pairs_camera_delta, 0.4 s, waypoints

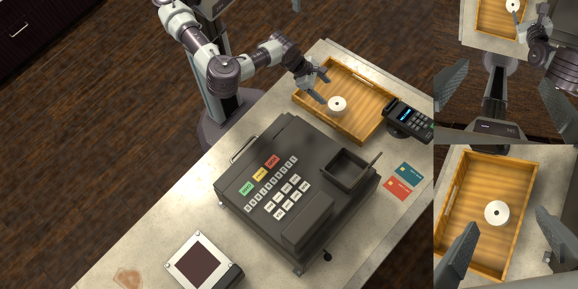R 386 -189 1533, 69 46 56, -25 88 -40, 81. L 276 -445 1287, 18 44 88, -69 69 -21, 104. Camera 2412, -18 -44 -88

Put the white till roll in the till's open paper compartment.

R: position x=+45 y=+20 z=+94 rotation rx=+0.5 ry=-6.1 rz=-3.0 | L: position x=+0 y=+0 z=+0 rotation rx=-0.1 ry=+0.0 rz=+0.0
